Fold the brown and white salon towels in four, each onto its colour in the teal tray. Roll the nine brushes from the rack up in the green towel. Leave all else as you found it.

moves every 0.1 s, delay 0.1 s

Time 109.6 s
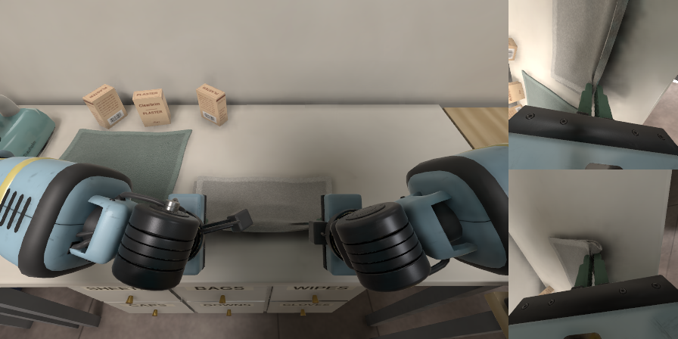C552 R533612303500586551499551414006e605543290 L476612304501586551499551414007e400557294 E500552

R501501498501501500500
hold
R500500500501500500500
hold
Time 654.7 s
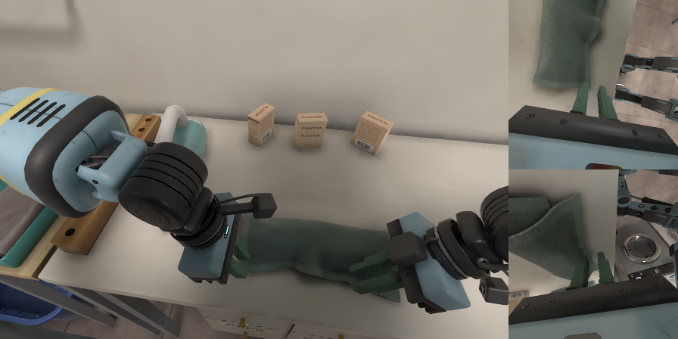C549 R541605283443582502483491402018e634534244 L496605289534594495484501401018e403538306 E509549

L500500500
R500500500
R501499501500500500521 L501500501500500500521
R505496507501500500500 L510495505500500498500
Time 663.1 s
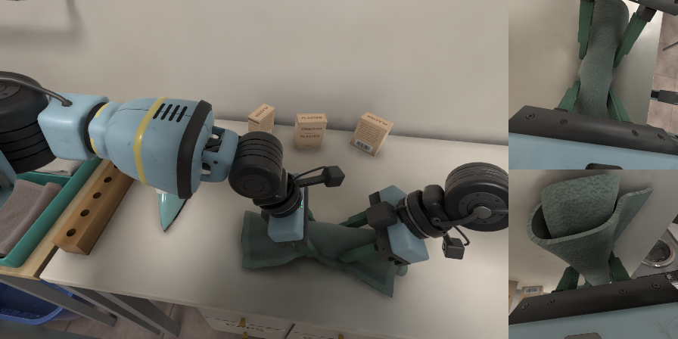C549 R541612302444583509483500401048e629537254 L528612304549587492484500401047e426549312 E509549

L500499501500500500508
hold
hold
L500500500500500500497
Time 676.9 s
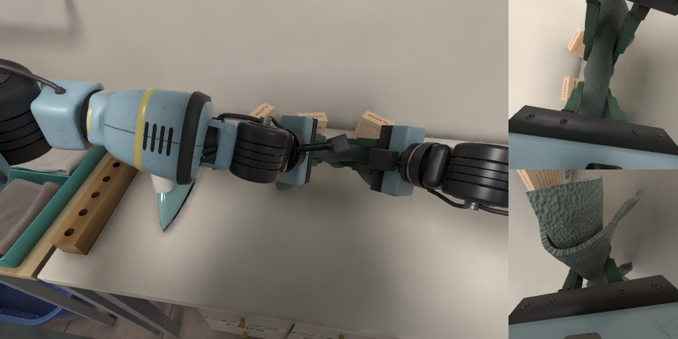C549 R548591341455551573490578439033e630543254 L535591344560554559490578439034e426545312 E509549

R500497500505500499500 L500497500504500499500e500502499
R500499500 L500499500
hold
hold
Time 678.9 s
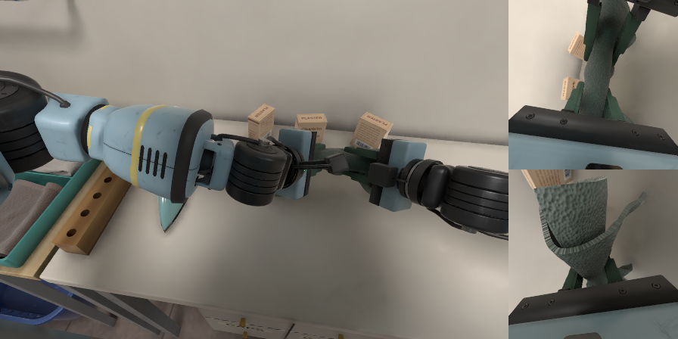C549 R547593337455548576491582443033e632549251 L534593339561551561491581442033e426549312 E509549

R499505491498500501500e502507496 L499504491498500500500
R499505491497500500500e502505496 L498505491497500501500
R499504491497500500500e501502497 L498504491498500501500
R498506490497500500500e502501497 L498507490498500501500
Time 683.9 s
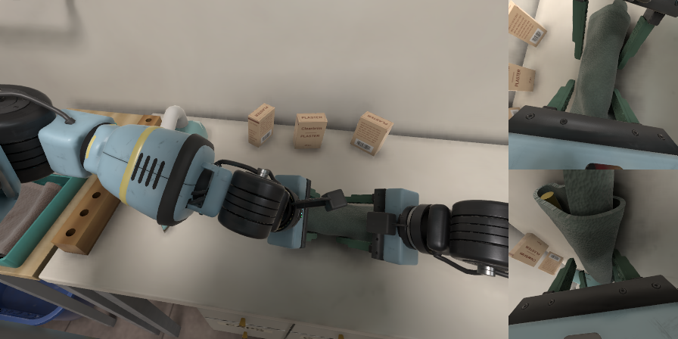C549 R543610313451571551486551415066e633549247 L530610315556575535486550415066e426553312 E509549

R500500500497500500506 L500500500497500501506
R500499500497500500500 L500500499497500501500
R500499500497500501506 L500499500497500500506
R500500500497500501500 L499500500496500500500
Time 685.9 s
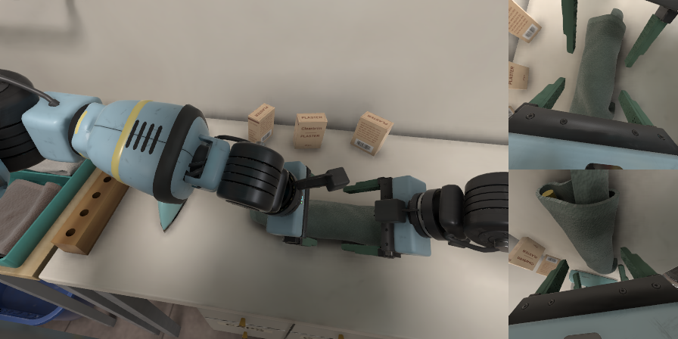C549 R544605311449576541485539409096e634543247 L529604314554580525485538409099e424547312 E509549

R507483497497500500500 L494482500
R510486496497500501500 L492486499498500502500
R512486496498499502500 L490486499497500502504
R516488496498499502500 L487488500497500502500
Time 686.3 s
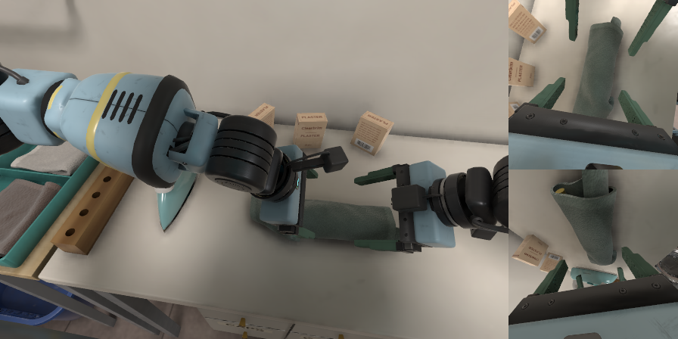C549 R547597310449577537485535407100e635539243 L526596313553582522485535407099e421541311 E509549

R520488496497500502500 L485488501497500502497
R525489495497500501500e508497478 L482489501497499502500
R528489495497499501500 L480490501497499503500
R532490494497499502500 L478490501498500503500
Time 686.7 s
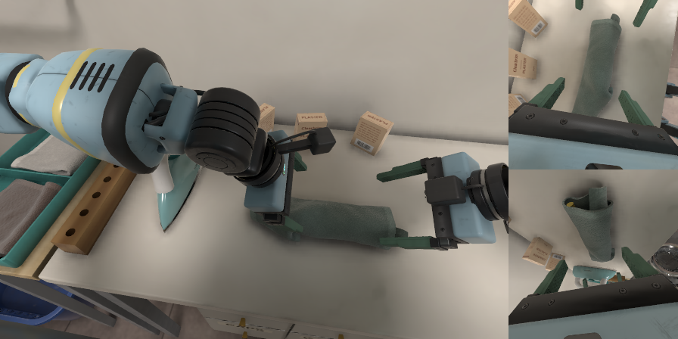C549 R556592308447577534484531406100e639539234 L519592314551584519485530406100e415537310 E509549

R535492493497500502500 L476491502498500502500
R538492492498500502500 L474492502497499502500
R536493493498499501500 L474493502497499502500
R523496496 L484496501
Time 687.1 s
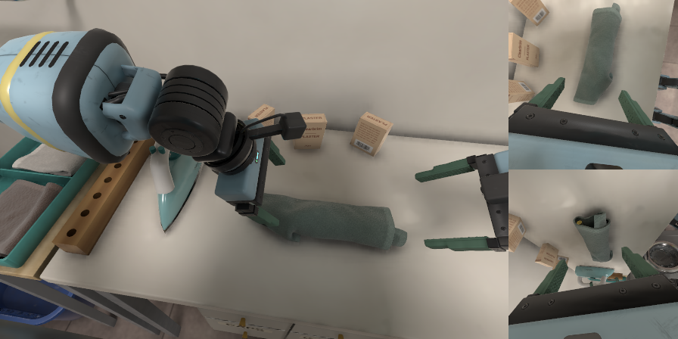C549 R571588305444577531484527405100e642541222 L509588315548586516485526405100e406535307 E509549

R508499499499500500500 L494499501
hold
hold
hold
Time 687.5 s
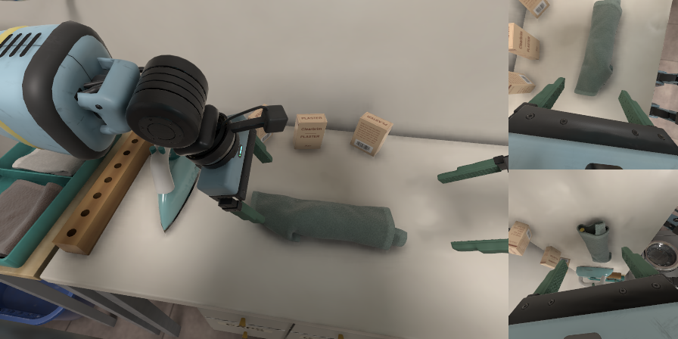C549 R577587303443577530484525404100e643542218 L505587315547587515485525404100e402535305 E509549

hold
R503492496498500500500 L495492497499500501500
R507484491497500499500 L490484493497500502500
R509481489497501499500e501500494 L487480492497500502500e491486493
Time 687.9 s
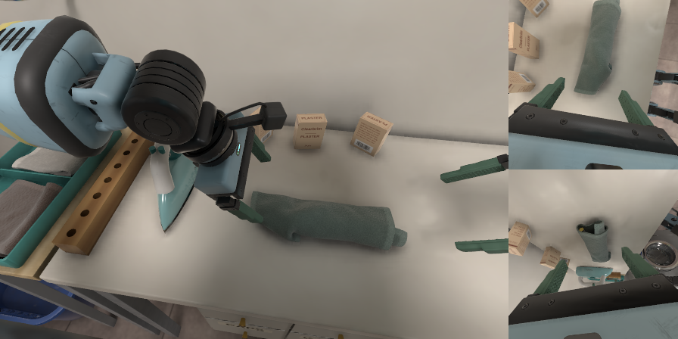C549 R578585302444578528484523404100e642542218 L503585314546588514484523404100e401534304 E509549

R509482489497501499500 L487482492497500502500
R509481490496500499500 L487482492497500503500
R508481490496500499500 L487481491497499503500
R508482490496500499500 L487481491497499502500
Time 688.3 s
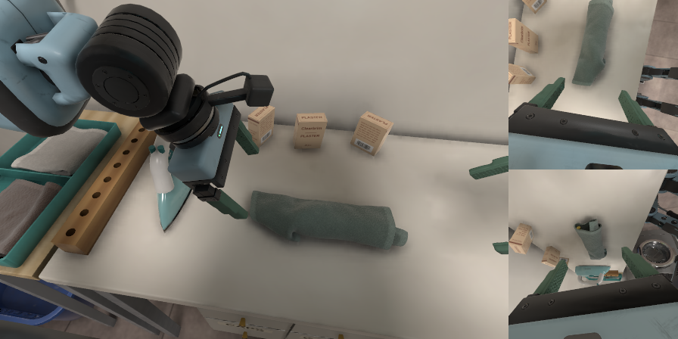C549 R582576298445580525484519403100e643541214 L497576311543590510484519403100e397529302 E509549

R508483491497500499500 L489483492497500502500
R505489495498500499500 L493489496
L498497499499500501500
R500500500
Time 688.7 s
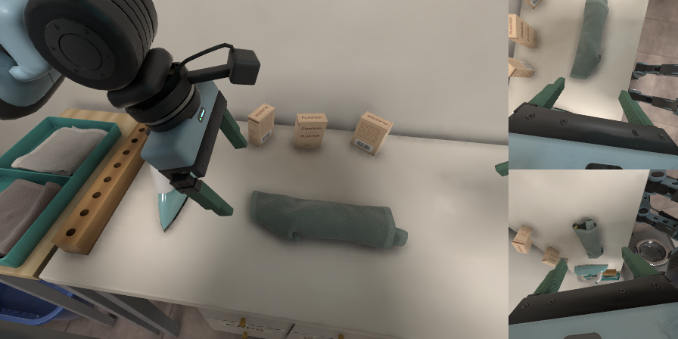C549 R584570294446582522484515402100e643540212 L493570308541591508484515402100e394526299 E509549

hold
R500500500
hold
hold
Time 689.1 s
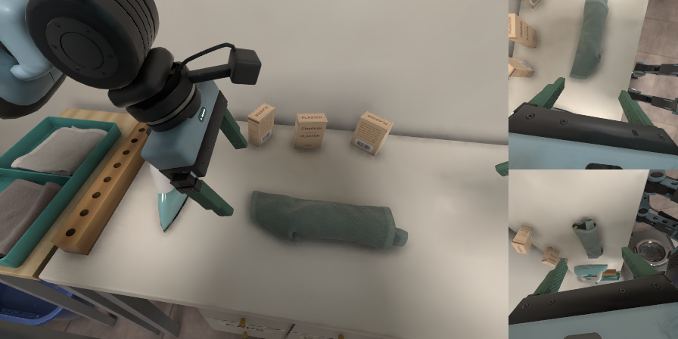C549 R584570294446582522484515402100e643540213 L494570308540591507484515402100e395525299 E509549

hold
hold
hold
hold
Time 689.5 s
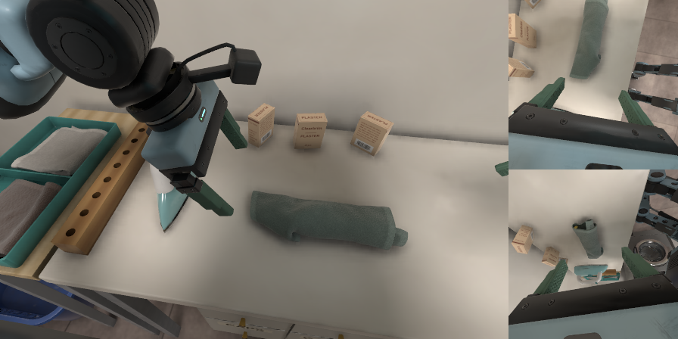C549 R584570294446582522484515402100e643540213 L494570308540591507484515402100e395525299 E509549

done
